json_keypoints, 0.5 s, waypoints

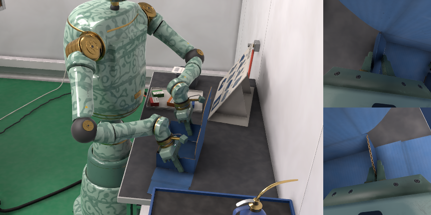R 457 -213 868, 48 7 -87, 17 -99 1, 2. L 407 7 902, 33 4 -94, 20 -98 2, 26. Base. Camera 920 -1424 1912, -36 78 -51, 90 43 3
{"right": {"points": [399.2, -222.2, 973.3, 454.8, -202.1, 868.3, 458.5, -224.3, 868.4]}, "left": {"points": [367.4, 1.5, 1015.2, 412.0, -15.7, 902.7, 402.7, 29.4, 901.6]}, "base": [0.0, 0.0, 0.000]}

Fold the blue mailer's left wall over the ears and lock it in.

{"right": {"points": [399.7, -221.3, 966.1, 455.9, -204.4, 860.9, 459.1, -224.2, 861.3]}, "left": {"points": [345.6, 3.9, 984.4, 406.0, 3.7, 880.2, 401.9, 23.4, 879.8]}, "base": [0.1, 0.4, 0.000]}
